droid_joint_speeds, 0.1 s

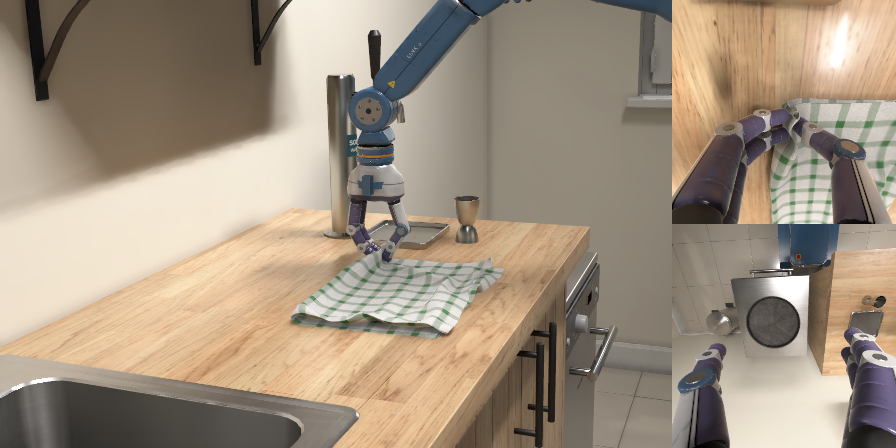R joints 165 1 84 -1 -79 -90, 532 -233 1334, 0 0 -100, 0 100 0, 126, tips 0 -75 146, 12 74 147, -12 74 147. L joints 112 13 69 -7 -42 -7, 632 334 935, 1 0 -100, -100 0 -1, 2, tips 0 17 146, 12 -2 142, -12 -2 142. Torso joints 838. Camera 76 1709 1340, 40 -88 -23, -91 -41 -4

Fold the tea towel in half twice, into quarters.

[0.00, 0.00, 0.00, 0.00, 0.00, 0.00, 0.00, 0.000, 0.000, 0.000, 0.000, 0.000, 0.000, 0.000, 0.000, 0.000, -0.08, -0.02, -0.17, 0.05, -0.09, -0.03, 1.00, 0.000, 0.000, 0.000, 0.000, 0.000, 0.000, 0.000, 0.000, 0.000, 0.000]
